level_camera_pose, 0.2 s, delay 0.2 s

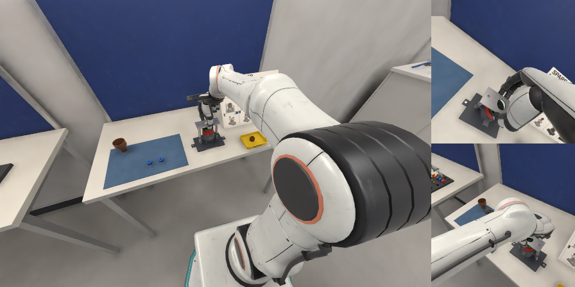R -43 447 590, 0 100 0, -35 0 94, 48, tips 21 31 177, 34 101 178, 9 101 178, -15 61 79, -31 60 72. Camera 592, 0 72 70, 100 0 0
R489612397500600500465500594048t500500500i500500500m500500500r500500500l500500500

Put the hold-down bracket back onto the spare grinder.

R489612398500600500465500594033t501525494i499487497m500488496l501500500
